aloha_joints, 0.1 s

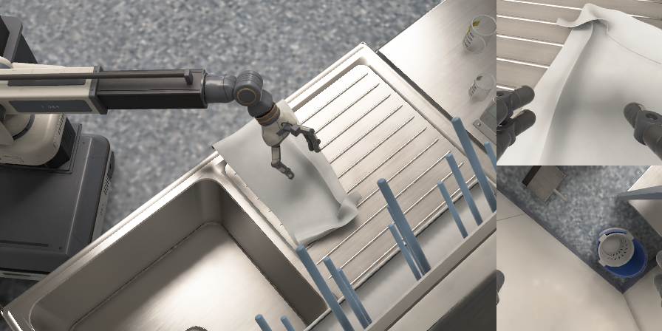R joints -18 109 225 0 -109 -72, 629 23 1023, 0 0 -100, 0 100 0, 126, tips 0 -75 146, 12 74 147, -12 74 147. L joints 91 98 231 25 -62 47, 125 957 967, 36 58 -73, 81 -58 -6, 77, tips 0 48 146, 12 -46 147, -12 -46 146. Torso joints 548. Camera 808 888 2418, -41 -4 -91, -9 100 0
[1.591, 1.709, 0.231, 0.432, -1.088, 0.829, 0.61, 0.000, 0.048, 0.146, 0.012, -0.046, 0.147, -0.012, -0.046, 0.146, -0.321, 1.903, 0.225, 0.000, -1.903, -1.250, 1.00, 0.000, -0.075, 0.146, 0.012, 0.074, 0.147, -0.012, 0.074, 0.147, 0.548]

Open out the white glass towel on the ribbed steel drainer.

[1.556, 1.662, 0.225, 0.494, -0.882, 0.819, 0.61, 0.000, 0.048, 0.146, 0.012, -0.047, 0.147, -0.012, -0.046, 0.146, -0.321, 1.902, 0.225, 0.000, -1.904, -1.250, 1.00, 0.000, -0.075, 0.146, 0.012, 0.074, 0.147, -0.012, 0.074, 0.147, 0.548]
